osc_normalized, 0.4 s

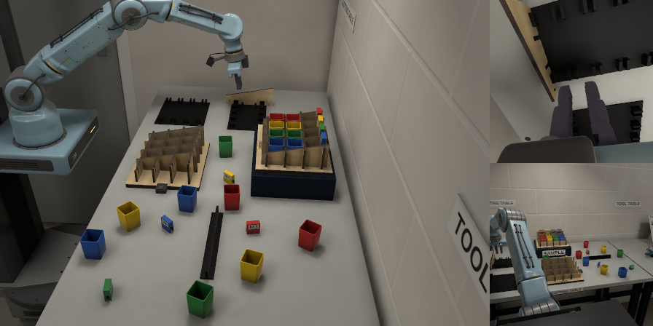R 707 201 106, 17 0 -99, -1 -100 0, 15. Base. Camera 777 -1248 731, -2 83 -55, 100 4 2

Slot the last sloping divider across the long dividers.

[0.086, 0.137, -0.056, 0.000, 0.000, 0.000, 0.60, 0.000, 0.000, 0.000]
